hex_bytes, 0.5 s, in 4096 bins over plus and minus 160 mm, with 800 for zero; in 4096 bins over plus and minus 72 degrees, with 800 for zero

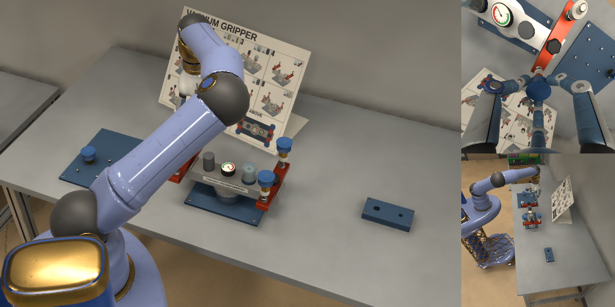R -74 956 1154, 0 100 0, -91 0 41, 30, tips 0 -22 146, 20 12 146, -20 12 146. Base. Camera 1145, 1 68 73, 100 -1 0

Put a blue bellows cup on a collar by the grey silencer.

801800849800800800E488008008008008008007FB7EE7FB800800800
